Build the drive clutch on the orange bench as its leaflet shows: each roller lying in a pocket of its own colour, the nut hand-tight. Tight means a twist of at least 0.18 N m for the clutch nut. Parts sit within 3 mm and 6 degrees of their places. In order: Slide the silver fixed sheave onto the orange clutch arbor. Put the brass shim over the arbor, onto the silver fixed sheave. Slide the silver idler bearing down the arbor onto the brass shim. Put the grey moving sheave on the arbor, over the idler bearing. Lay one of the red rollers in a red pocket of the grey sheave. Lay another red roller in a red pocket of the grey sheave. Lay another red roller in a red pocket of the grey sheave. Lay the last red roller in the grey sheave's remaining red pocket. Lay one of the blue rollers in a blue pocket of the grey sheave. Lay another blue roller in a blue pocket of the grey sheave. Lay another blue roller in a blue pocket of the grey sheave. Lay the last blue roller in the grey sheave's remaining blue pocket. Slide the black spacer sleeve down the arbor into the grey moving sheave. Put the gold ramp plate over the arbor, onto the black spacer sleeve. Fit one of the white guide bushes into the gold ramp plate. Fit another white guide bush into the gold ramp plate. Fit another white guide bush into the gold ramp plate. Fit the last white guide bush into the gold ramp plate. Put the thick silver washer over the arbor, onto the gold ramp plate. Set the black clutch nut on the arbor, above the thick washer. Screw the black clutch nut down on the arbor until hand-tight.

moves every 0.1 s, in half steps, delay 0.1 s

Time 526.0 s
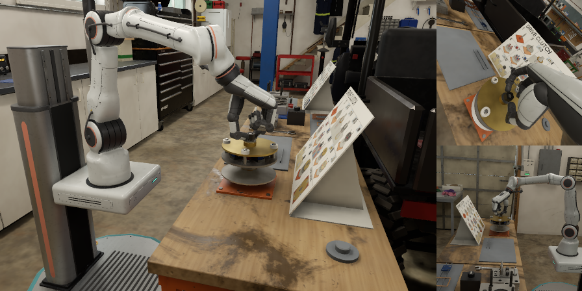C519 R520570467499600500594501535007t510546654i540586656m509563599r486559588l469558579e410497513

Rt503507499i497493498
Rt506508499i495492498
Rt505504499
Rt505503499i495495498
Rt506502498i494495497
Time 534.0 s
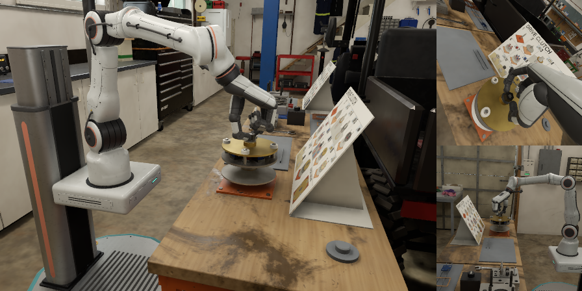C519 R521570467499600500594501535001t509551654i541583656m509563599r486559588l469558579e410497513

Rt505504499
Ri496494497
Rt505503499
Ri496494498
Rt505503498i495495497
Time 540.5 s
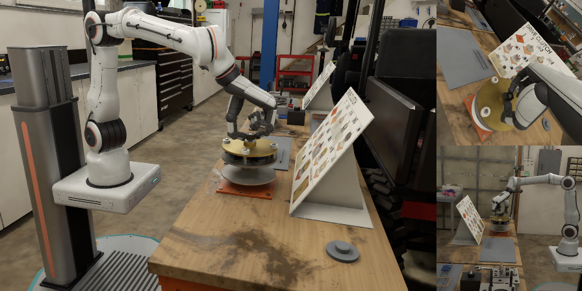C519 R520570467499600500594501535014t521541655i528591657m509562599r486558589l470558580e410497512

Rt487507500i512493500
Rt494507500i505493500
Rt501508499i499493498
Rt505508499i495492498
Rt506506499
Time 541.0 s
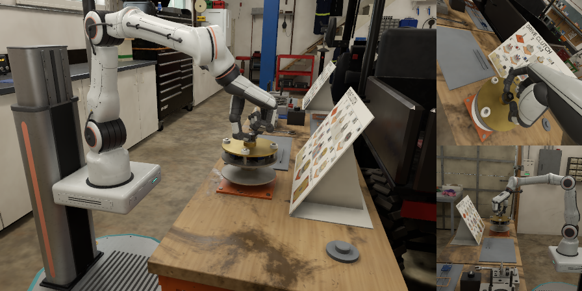C519 R521570467499600500594501535001t508550654i541583657m509562599r486558589l470558580e410497512

Rt505503500i496495498
Rt505502499i495496497
Rt507501498i494496497
Rt508501498i493497497
Rt509501498i493497497
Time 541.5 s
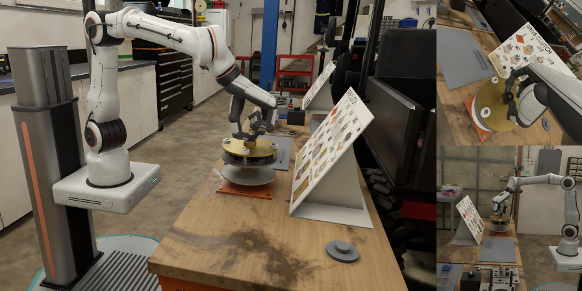C519 R521570467499600500594501535002t513550655i536584657m509562599r486558589l470558580e410497513

Rt509502498i493496497
Rt509503498i494495497
Rt508504498i496495497
Rt504499500i497500499
Rt502497500i499503500
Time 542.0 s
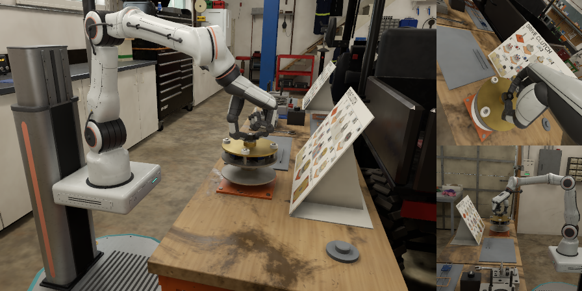C519 R521570466499600500594501535007t523546655i526586657m509562599r486558589l470558580e410497512

Rt501495500i500505500
Rt498496500i503503500
Rt491499500i508500500
Rt486504500i513496500
Rt485507500i513493500
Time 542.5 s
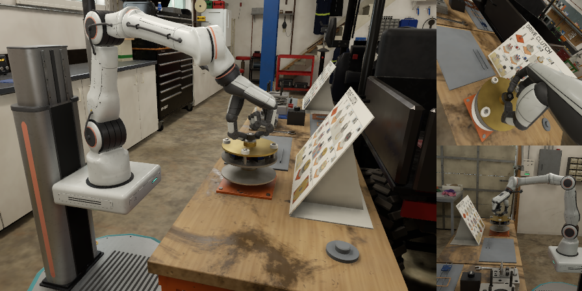C519 R520570467499600500594501535013t519542655i531590657m509562599r486558589l470558580e410497513

Rt491507499i508493499
Rt498507499i501493498
Rt504508499i496493498
Rt506507499i495492498
Rt505504500i495494498
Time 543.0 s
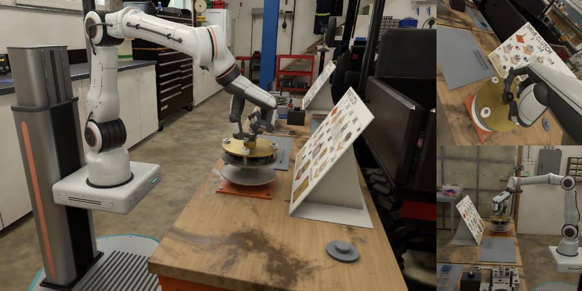C519 R521570467499600500594501535000t509552654i540582656m509562599r486558589l470558580e410497513

Rt505502499
Rt506501499i494496497
Rt508501498i494497497
R497500499t509501498i493497497
Rt509502498i493496497
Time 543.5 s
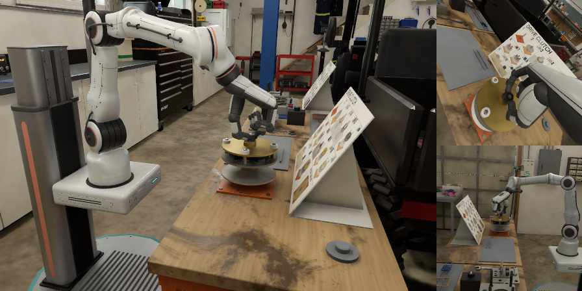C519 R521570467499600500594501535003t514549655i535584657m509562599r486558589l470558580e410497513

Rt509503498i494496497
Rt508504498i495495497
Ri497495497
Rt503498500i498501500
Rt501495500i499504500
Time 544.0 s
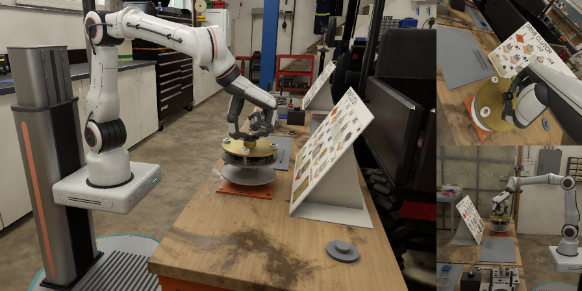C519 R521570466499600500594501535007t523546655i526586657m509562599r486558589l470558580e410497512

Rt500495500i501504500
Rt494497500i505502500
Rt488502500i511498500
Rt485506500i514495500
Rt488508500i510493500
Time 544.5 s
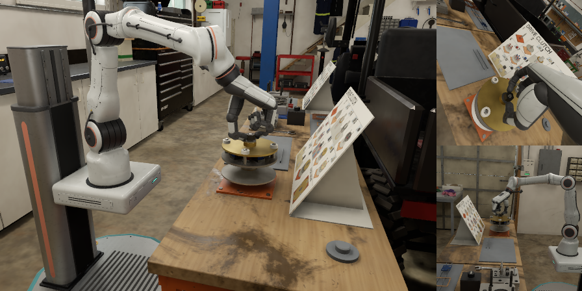C519 R521570467499600500594501535012t515542655i534589657m509562599r486558589l470558580e410497512

Rt495507500i504494499
Rt502507499i498493498
Rt506507499i496492498
Rt506505499i495493498
Rt505503499i495495498
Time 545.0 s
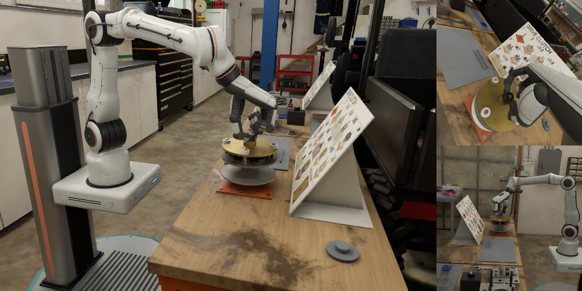C519 R521570467499600500594501535000t510552654i540582657m509562599r486558589l470558580e410497513

Rt506502499i495496497
Rt507502499i494496497
Rt508501498i493496497
Rt509502498i493496497
Rt509502498i493496497
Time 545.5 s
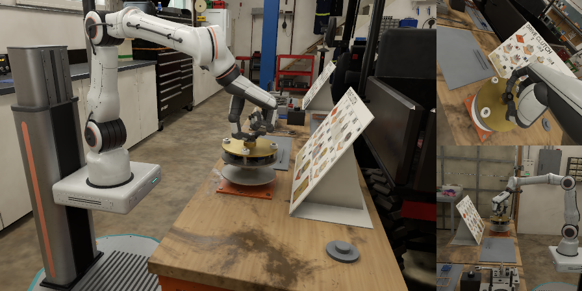C519 R521570467499600500594501535004t515548655i534585658m509562599r486558589l470558580e410497512

Rt509504498i495495497
Ri496495497
Rt503499499i497500499
Rt502496499i499503499
Rt501495499i500504499
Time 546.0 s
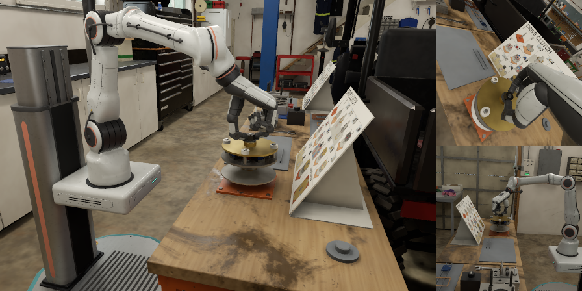C519 R521570466499600500594501535008t523545655i525587657m509562600r486558589l470558580e410497512

Rt497496500i503503500
Rt490500500i509500500
Rt486504500i514496500
Rt486507500i513493500
Rt492507500i506493500
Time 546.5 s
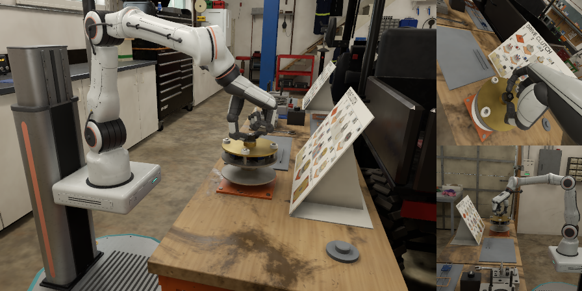C519 R521570467499600500594501535010t512544654i538588657m509562600r486558589l470558580e410497513

Rt499508500i500493499
Rt505508499i496492498
Rt506507499i495492498
Rt505503499i495494498
Rt506502499i495496497
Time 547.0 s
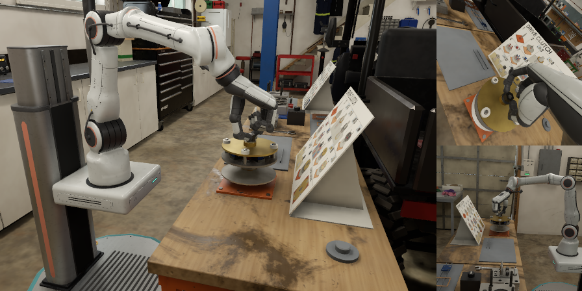C519 R521570467499600500594501535000t509552654i540582657m509562599r486558589l470558580e410497513

Rt507502499i494496497
Rt508501499i493497497
Rt509502498i493496497
Rt509502498i493496497
Rt509503498i494495497
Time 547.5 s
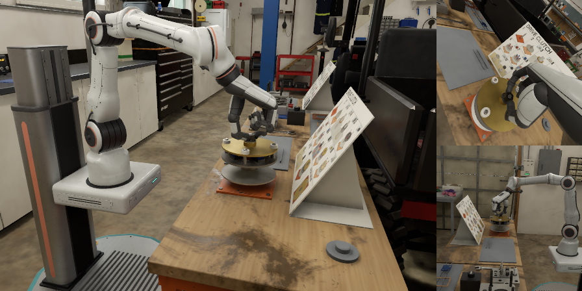C519 R521570467499600500594501535005t517548655i532586658m509562599r486558589l470558580e410497512

Rt508504498i495495497
hold
Rt502497499i498502499
Rt501495499i500505499
Rt499495500i502504500
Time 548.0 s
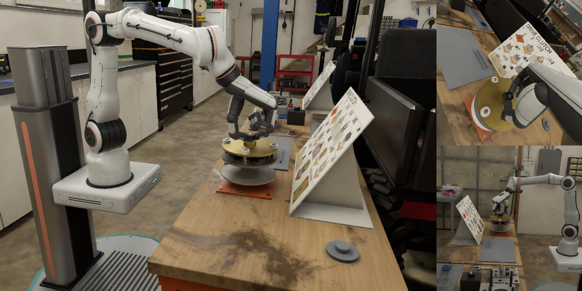C519 R521570466499600500594501535009t524545655i525588657m509562600r486558589l470558580e410497512

Rt493498500i507501500
Rt487503500i512497500
Rt485507500i514494500
Rt489508500i509493500
Rt497507500i503493499
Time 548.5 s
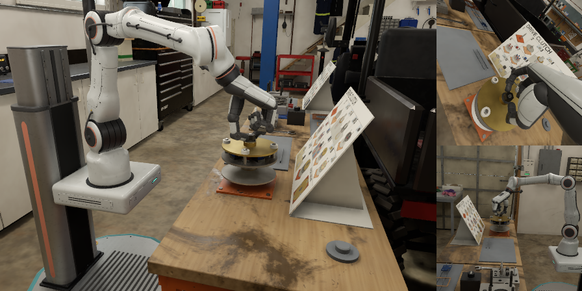C519 R521570467499600500594501535009t512544654i538588657m509562599r486558589l470558580e410497513

Rt503507499i497493498
Rt506507499i495492498
R497500499t505504499i495494498
Rt505503499i495495498
Rt506502499i494496497
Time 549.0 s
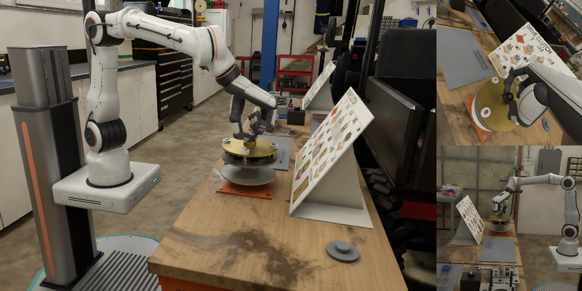C519 R521570467499600500594501535000t510552655i540582657m509562599r486558589l470558580e410497513

Rt508501498i494496497
Rt509501498i494496497
Rt509502498i493496497
Rt509503498i493496497
Rt508504498i494495497
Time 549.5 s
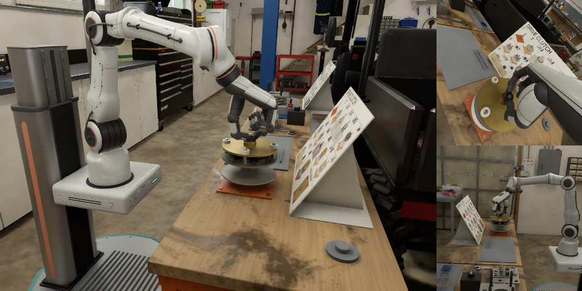C519 R521570467499600500594501535006t518547655i531586657m509562599r486558589l470558580e410497512

Rt507504498
Rt503498500i498501500
Rt501495500i499504500
Rt500495500i500504500
Rt495497500i504502500
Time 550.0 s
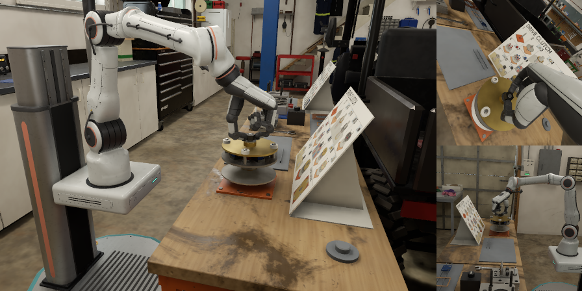C519 R520571466499600500594501535011t524543655i525589657m509562600r486558589l470558580e410497512

Rt489501500i510499500
Rt485505500i514495500
Rt487507500i512494500
Rt494507500i506493499
Rt501508499i499493498
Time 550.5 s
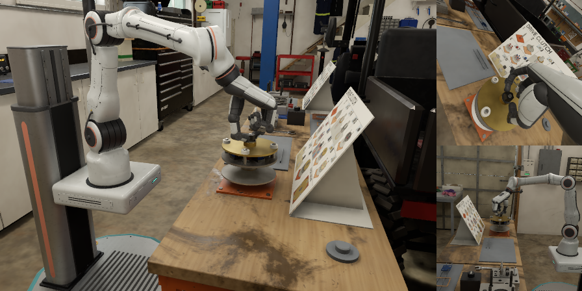C519 R520571467499600500594501535007t509546655i540586657m509562599r486558589l470558580e410497513

Rt505508499i495492498
Rt506505499i495493498
Rt505503499
Rt506502499i495495497
Rt507502499i494496497
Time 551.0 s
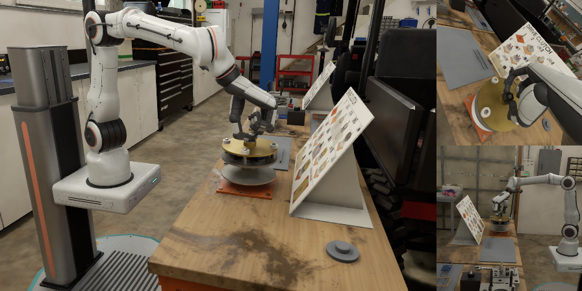C519 R521570467499600500594501535000t510552655i540582657m509562599r486558589l470558580e410497513

Rt508501498i493497497
Rt509502498i493497497
Rt509502498i493496497
Rt509503498i494495497
Rt508504498i495495497
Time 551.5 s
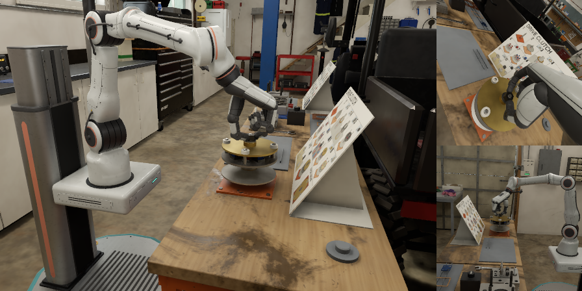C519 R521571466499600500594501535006t519547655i530586657m509562599r486558589l470558580e410497512

Rt504499500i497500499
Rt502496500i499503500
Rt501495500i500504500
Rt497496499i502503499
Rt491499500i507500500
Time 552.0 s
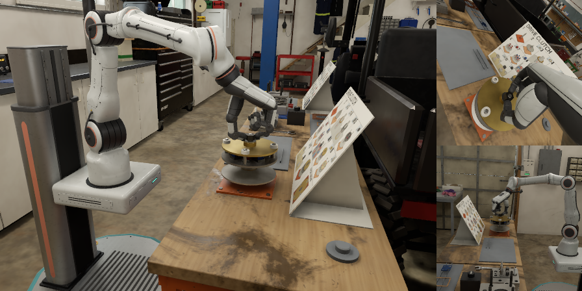C519 R520571467499600500594501535013t525542655i526590657m509562599r486558589l470558580e410497512

Rt486504500i513496500
Rt486507500i514493500
Rt491507500i508494500
Rt498507500i501493499
Rt504508499i496493498
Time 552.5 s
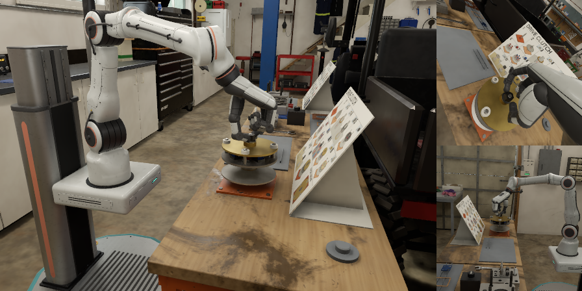C519 R520571467499600500594501535004t507548655i542584657m509562599r486558589l470558580e410497513

Rt506508498i495492497
Rt505504499i495494498
Rt505502499
Rt506501499i494496497
Rt508501498i494496497
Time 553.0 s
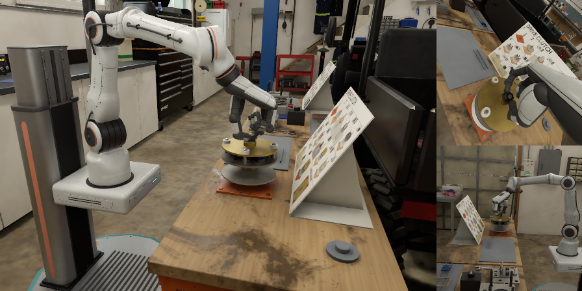C519 R521570467499600500594501535000t511551655i539583658m509562600r486558589l470558580e410497513

Rt509501498i493496497
Rt509502498i493496497
Rt509503498i493496497
Rt508504498i494495497
hold
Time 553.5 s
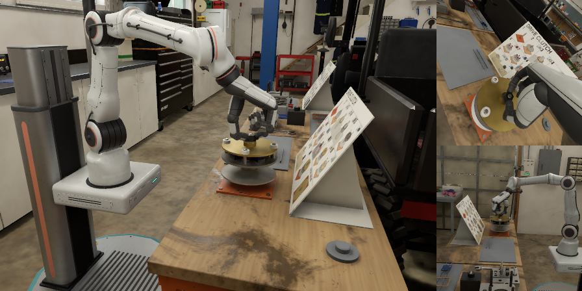C519 R521571466499600500594501535006t520547655i529586657m509562599r486558589l470558580e410497512

Rt502498499i498501499
Rt501495500i500504500
Rt499495500i501504500
Rt495497500i506502500
Rt488502500i511498500
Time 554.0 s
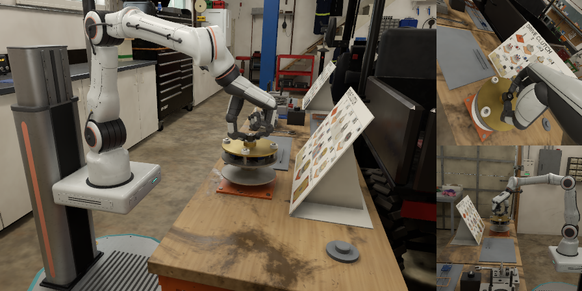C519 R520570467499600500594501535014t523541655i526590657m509562600r486558589l470558580e410497512

Rt485506500i514494500
Rt488508500i510493500
Rt495507500i504494499
Rt502507499i498493498
Rt505507498i495492497
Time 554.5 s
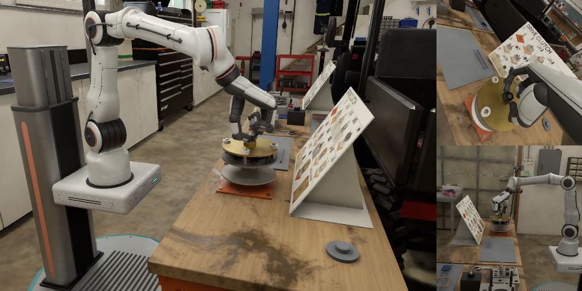C519 R520571467499600500594501535003t507549655i541584657m509562600r486558589l470558580e410497513

Rt506505499
hold
Rt506502499i495495497
Rt507501498i493496497
Rt509501498i493497497
